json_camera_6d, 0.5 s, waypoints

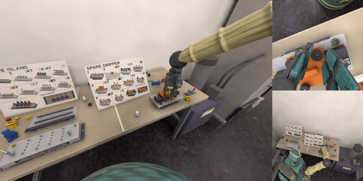R 210 30 592, 0 78 63, -97 -15 19, 30. Base. Camera 502, 0 -78 -63
{"arm": {"position": [0.210, 0.030, 0.592], "rotation": [-0.238, 0.608, -0.758, -0.971, -0.148, 0.186], "gripper": 0.030}, "base": [0.000, 0.000, 0.000]}

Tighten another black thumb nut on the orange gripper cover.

{"arm": {"position": [0.211, 0.030, 0.593], "rotation": [0.789, 0.386, -0.478, -0.614, 0.490, -0.619], "gripper": 0.030}, "base": [0.000, 0.000, 0.000]}
